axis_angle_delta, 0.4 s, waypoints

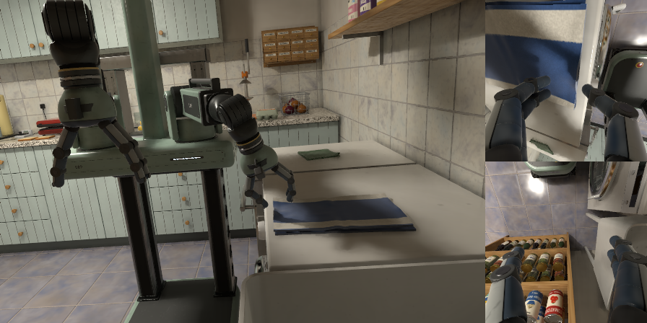R 640 113 1056, 0 0 -100, 0 100 0, 126, tips 0 -75 146, 12 74 147, -12 74 147. L 394 417 900, -19 32 -93, -8 -95 -31, 48, tips 0 33 145, 12 -32 147, -12 -32 147. Camera 1172 389 1194, -97 -6 -24, -4 100 -9

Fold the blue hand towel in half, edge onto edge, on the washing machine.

right position: 0.0 0.1 0.0
left position: 0.0 -0.3 0.0; rotation: -0.69 0.69 0.20 0.4; gripper: 4.7; thumb: 0.0 -0.1 0.0; index: 0.0 0.0 0.0; middle: 0.0 -0.1 0.0
